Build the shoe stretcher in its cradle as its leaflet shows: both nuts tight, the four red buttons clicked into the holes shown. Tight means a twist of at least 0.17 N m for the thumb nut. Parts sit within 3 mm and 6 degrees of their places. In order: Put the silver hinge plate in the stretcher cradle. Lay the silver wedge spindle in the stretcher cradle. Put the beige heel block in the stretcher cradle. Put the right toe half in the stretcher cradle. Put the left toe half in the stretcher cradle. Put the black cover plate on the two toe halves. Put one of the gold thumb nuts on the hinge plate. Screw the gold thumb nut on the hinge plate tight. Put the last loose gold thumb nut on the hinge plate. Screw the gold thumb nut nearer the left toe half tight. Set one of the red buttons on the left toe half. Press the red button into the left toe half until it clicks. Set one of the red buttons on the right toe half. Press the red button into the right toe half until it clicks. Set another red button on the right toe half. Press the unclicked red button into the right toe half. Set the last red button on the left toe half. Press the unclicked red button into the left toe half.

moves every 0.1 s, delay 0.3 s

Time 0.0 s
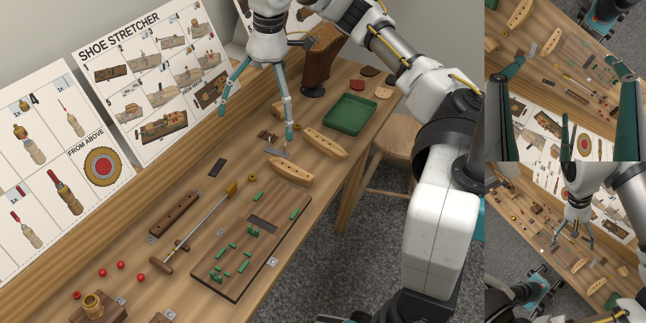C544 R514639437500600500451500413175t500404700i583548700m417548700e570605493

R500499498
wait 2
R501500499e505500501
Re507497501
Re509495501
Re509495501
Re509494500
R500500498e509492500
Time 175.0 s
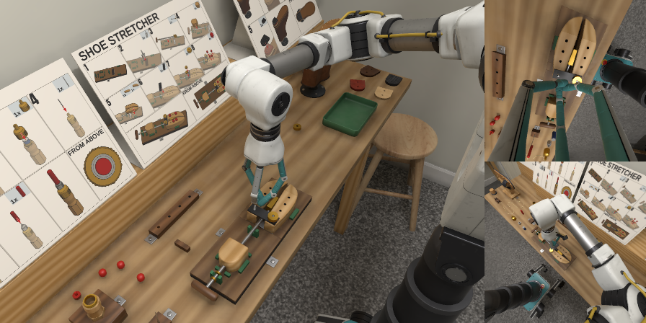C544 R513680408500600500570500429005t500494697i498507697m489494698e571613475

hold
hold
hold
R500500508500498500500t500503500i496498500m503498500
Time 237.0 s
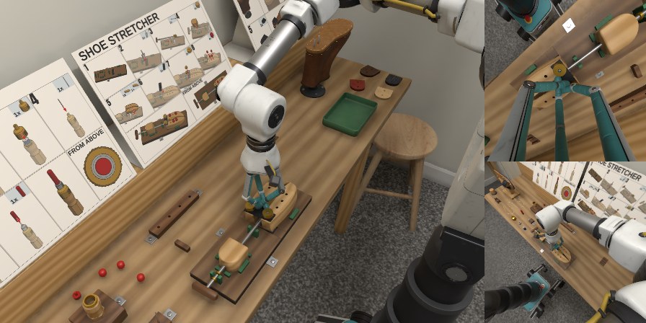C544 R512689411501600501402501519016t500505694i481497689m503482691e557579476

R502490497t500516493
R502484497i494486494m524501490
R502480497t500515494i494485494m524500490
R503480498t500485507i526502512m490519509
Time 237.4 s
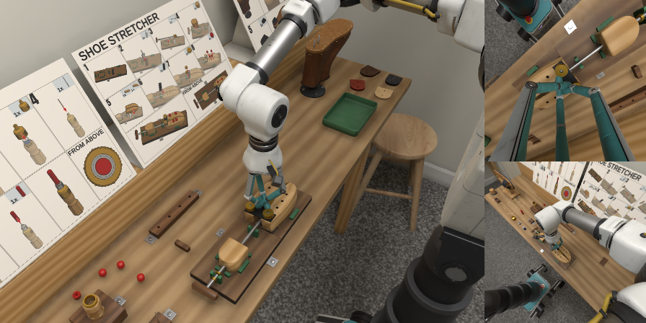C544 R513688410500600501402500519019t500509693i479499689m505483691e557579476

R503481499
R502486500500500500500
hold
hold
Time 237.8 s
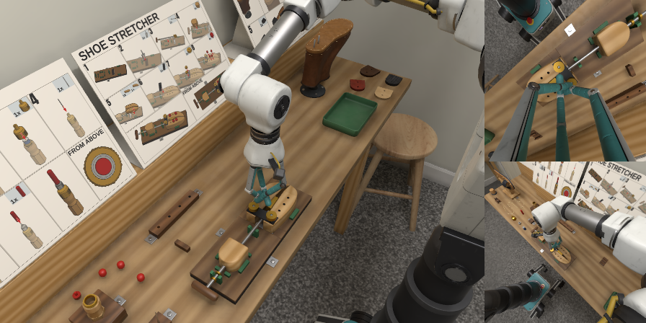C544 R513682410500600501402500519019t500510695i479500691m504484694e558576477

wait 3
Rt500490503i517504506m494509503
Rt500481503i524509506m487513503
Rt500474503i532513506m479518503
Rt500474502i530512504m481519502
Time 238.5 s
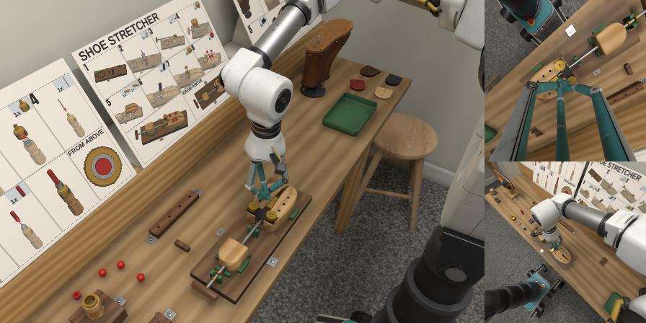C544 R514680410500600500402500519010t500505697i485502694m498488697e559574478

Rt500486500i518503500m491514500
Ri509499500m498509500
hold
hold
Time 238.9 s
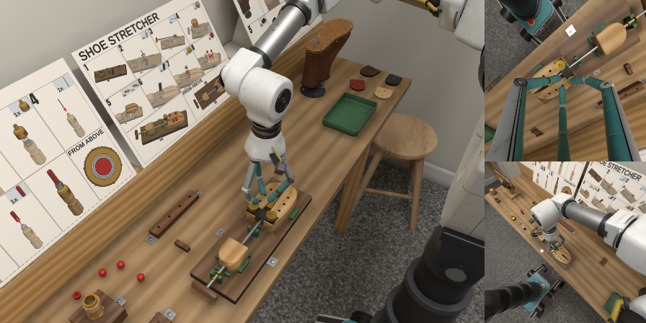C544 R514680410500600500402500519021t500483700i510512700m482502700e559574478

hold
hold
B500503500
B501511500
B502524500
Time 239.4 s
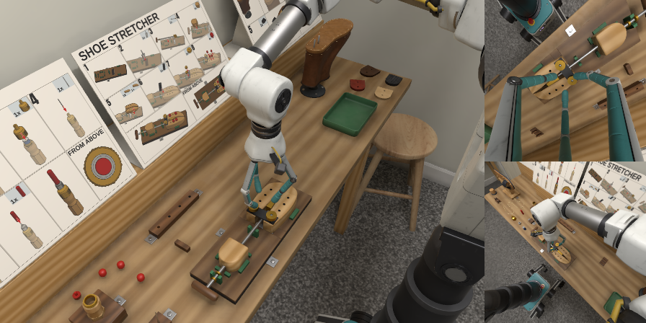C544 R514680410500600500402500519040t500474700i523513700m477513699e559574478

B503537500
B504549500
B505557501
B505563501
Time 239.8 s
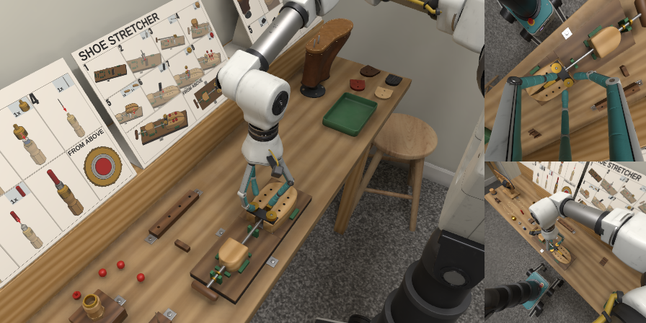C544 R512680408500600500402500519040t500474700i523513700m477513699e557574474

B505566501
B505567500
B505565500
B505561501
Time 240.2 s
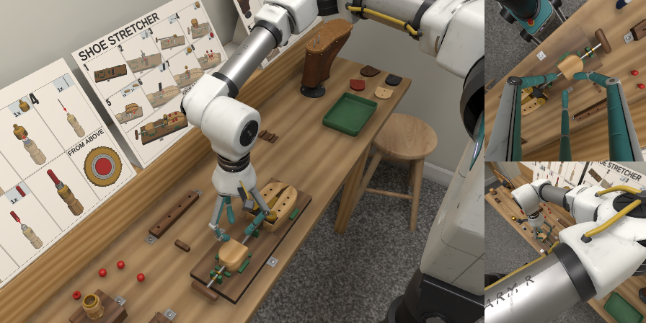C544 R496680384500600501402500519040t500474700i523513700m477513699e542574454

B504554501
B504545500
B503535500
B502523500
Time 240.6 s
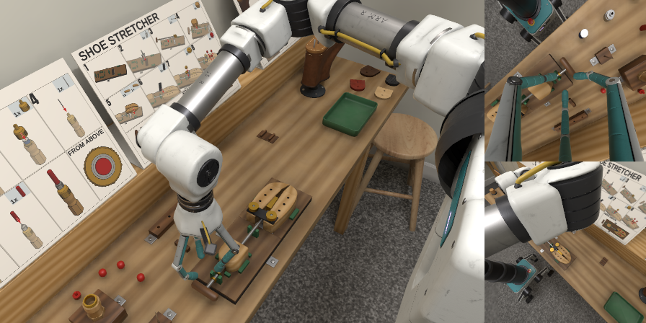C544 R481680362500600501402500519040t500474700i523513700m477513699e528574433

hold
hold
hold
hold
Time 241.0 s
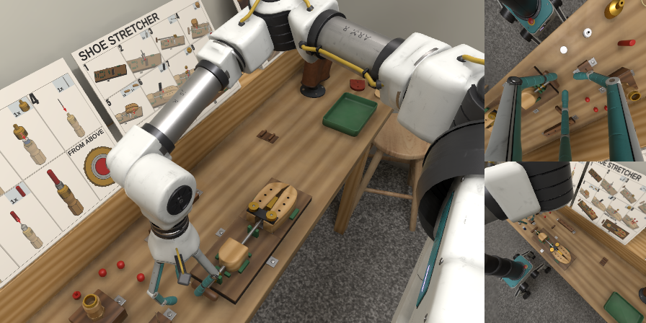C544 R474680351500600501402500519040t500474700i523513700m477513699e521574421

hold
hold
hold
hold
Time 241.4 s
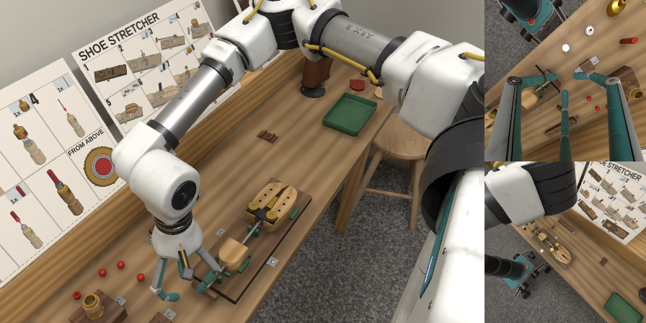C544 R475680353500600500402500519040t500474700i523513700m477513699e521574421

hold
hold
R494502503500499500500t500503500i497499500m502499500
R486505508500498500500t500505500i496497500m504498500
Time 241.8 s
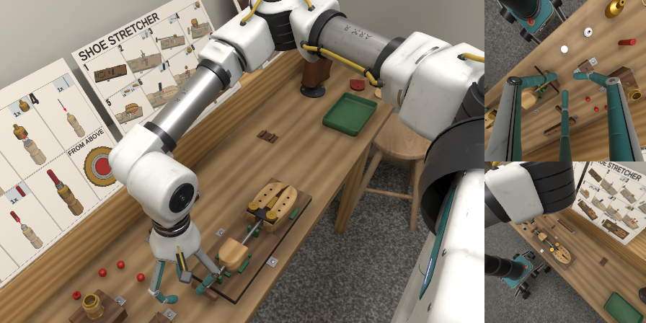C544 R474680352500600500402500519040t500474700i523513700m477513699e520574420

R473510517500497500500t500505500i496497500m504498500
R463514524500496500500t500504499i496497499m505498499
R454516530500494500500t500512496i485491495m515491495
R449516533500493500500t500503499i496498499m503498499
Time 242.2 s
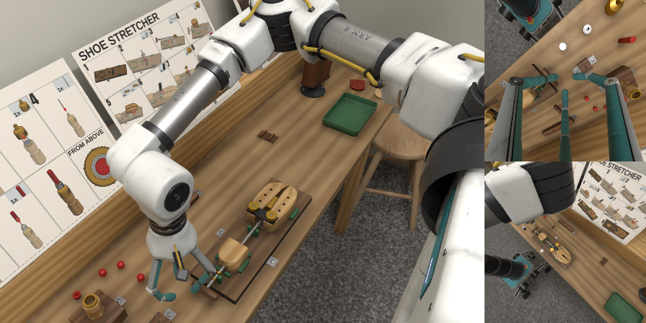C544 R472681354500600500401500517033t500478700i520511700m480511699e520574420

R450516533501493501500t500497501i503502501m497502501
R455517530501494501500i508505503m492505503
R469518521
R481516512
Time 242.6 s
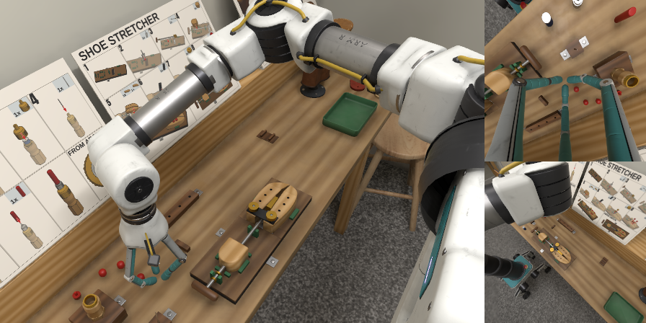C544 R456687364501600500401501511014t500485697i511506697m489506697e518579418

R492511504500499501500
hold
hold
hold
